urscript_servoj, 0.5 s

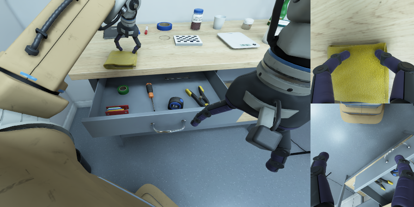R joints 139 -11 -89 87 -84 44 100, 284 11 258, 0 0 -100, 0 100 0, 126, tips 0 -74 146, 0 74 147. L joints 122 7 121 53 49 44 -41, 524 568 189, 11 36 -93, 61 -76 -22, 48, tips 0 33 146, 0 -32 146. Torso joints 376. Camera 98 51 497, 53 42 -74, 62 -79 0
servoj([2.4212, -0.1839, -1.5485, 1.5180, -1.4642, 0.7736, 1.7537]) # right
rq_move(0) # right
set_thumb([0.000, -0.074, 0.146]) # right
set_index([0.000, 0.074, 0.147]) # right
servoj([2.1222, 0.1159, 2.1143, 0.9325, 0.8639, 0.7755, -0.7129]) # left
rq_move(158) # left
set_thumb([0.000, 0.033, 0.146]) # left
set_index([0.000, -0.032, 0.146]) # left
set_torso([0.376])

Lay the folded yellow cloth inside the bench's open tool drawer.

servoj([2.4211, -0.1831, -1.5475, 1.5196, -1.4643, 0.7732, 1.7549]) # right
servoj([2.2123, 0.0960, 2.0856, 1.0136, 0.9222, 0.7620, -0.7245]) # left
rq_move(157) # left
set_thumb([0.000, 0.032, 0.146]) # left
